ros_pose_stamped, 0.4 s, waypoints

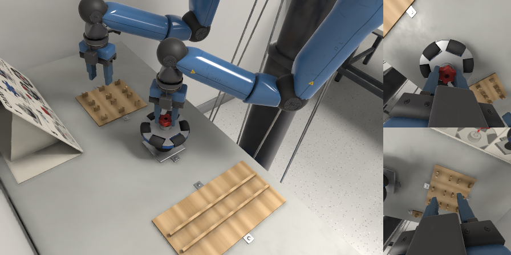R 430 -318 141, 0 0 -100, 50 -86 0, 46. L 360 -68 126, 2 0 -100, 67 -75 1, 37. Base. Camera 795 452 796, -51 -48 -71, -76 64 11
right_pose: {position: {x: 0.4303, y: -0.3180, z: 0.1406}, orientation: {x: -0.966, y: -0.260, z: 0.001, w: 0.000}}
right_gripper: {position: 0.0458}
left_pose: {position: {x: 0.3602, y: -0.0678, z: 0.1263}, orientation: {x: 0.934, y: 0.356, z: 0.008, w: 0.001}}
left_gripper: {position: 0.0373}
base: {forward: 0.0000, left: 0.0000, turn_left: 0.000}

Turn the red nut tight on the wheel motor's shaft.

right_pose: {position: {x: 0.4299, y: -0.3177, z: 0.1404}, orientation: {x: -0.966, y: -0.260, z: 0.005, w: -0.001}}
left_pose: {position: {x: 0.3598, y: -0.0674, z: 0.1261}, orientation: {x: 0.998, y: -0.060, z: 0.003, w: -0.005}}
left_gripper: {position: 0.0266}
base: {forward: 0.0001, left: 0.0001, turn_left: 0.000}
